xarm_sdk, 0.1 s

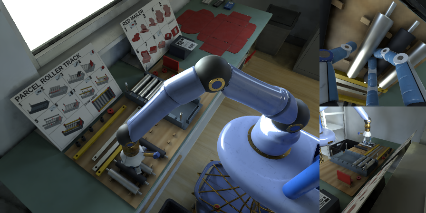R 458 339 34, 0 -1 -100, 0 100 -1, 28, tips 0 -43 147, 10 5 146, -10 5 146. Base. Camera 172 580 900, 34 -50 -79, -83 -56 0
arm.set_servo_cartesian([458.4, 338.6, 33.8, -179.2, 0.0, 179.9])
arm.set_gripper_position(166)
arm.move_thumb(0.0, -42.9, 147.0)
arm.move_index(10.2, 5.0, 146.1)
arm.move_middle(-10.4, 5.0, 146.3)
base.move(0.0, 0.0, 0.0)

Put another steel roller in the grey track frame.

arm.set_servo_cartesian([458.8, 339.1, 32.4, -179.2, 0.0, 179.9])
arm.set_gripper_position(165)
arm.move_thumb(0.0, -41.5, 147.0)
arm.move_index(8.2, 6.3, 146.9)
arm.move_middle(-8.1, 6.3, 146.9)
base.move(0.1, 0.2, 0.0)
